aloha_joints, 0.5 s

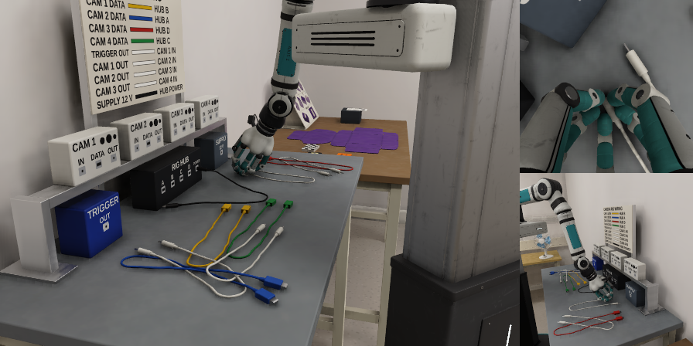R joints 1 73 90 127 20 25, 681 61 21, 47 27 -84, -73 -41 -54, 19, tips 0 -17 146, 15 -5 145, 12 13 146, -12 13 146, -15 -5 146. Torso joints 930. Base. Camera -509 633 401, 85 -45 -29, -47 -88 0
[0.015, 1.281, 1.574, 2.218, 0.356, 0.439, 0.12, 0.000, -0.017, 0.146, 0.015, -0.005, 0.145, 0.012, 0.013, 0.146, -0.012, 0.013, 0.146, -0.015, -0.005, 0.146, 0.930, 0.000, 0.000, 0.000]

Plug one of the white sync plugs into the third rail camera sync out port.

[0.006, 1.233, 1.596, 2.145, 0.319, 0.521, 0.21, 0.000, -0.023, 0.147, 0.021, -0.007, 0.146, 0.014, 0.020, 0.146, -0.014, 0.021, 0.146, -0.021, -0.007, 0.147, 0.930, 0.000, 0.000, 0.000]
